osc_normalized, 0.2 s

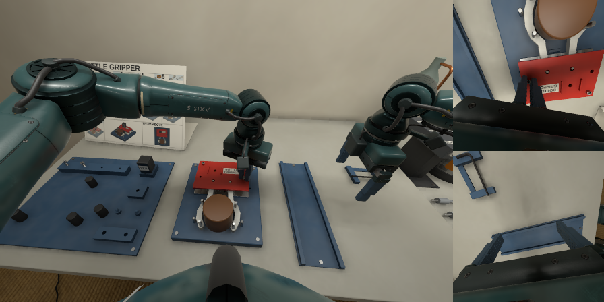R 400 -310 937, 0 0 -100, -100 9 0, 110. L 438 -50 893, 0 0 -100, 43 90 0, 8. Base. Head 0 42. Camera 113 0 1278, 74 0 -67, 0 -100 0

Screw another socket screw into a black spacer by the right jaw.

[0.000, 0.000, 0.000, 0.000, 0.000, 0.000, -1.00, 0.000, 0.000, 0.000, 0.007, -0.011, -0.712, 1.00, 0.000, 0.000, 0.000, 0.000, 0.000]
